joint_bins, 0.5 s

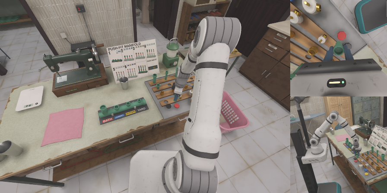R joints 7 40 111 0 29 -77, 553 -62 105, -1 0 -100, -94 35 1, 33. Torso joints 580. Camera -1 151 805, 62 1 -78, 1 -100 0

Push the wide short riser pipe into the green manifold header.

79 116 141 128 126 178 53 128
